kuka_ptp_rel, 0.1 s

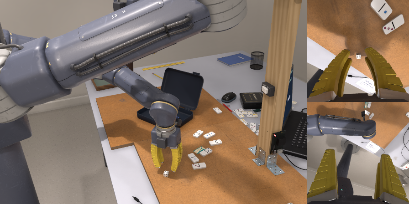R joints 110 35 -82 122 -106 119 -134, 429 -123 1226, 0 0 -100, 6 -100 0, 110. L joints 68 -6 -100 77 -138 94 -92, 494 -170 789, 0 0 -100, 49 -87 0, 39. Camera -47 -860 1503, 52 72 -46, 79 -61 -6

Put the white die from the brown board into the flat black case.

L: PTP_REL {A1 -0.92, A2 -0.08, A3 0.30, A4 -0.80, A5 -0.80, A6 -0.03, A7 -0.41}
L: GRIP(37.7)
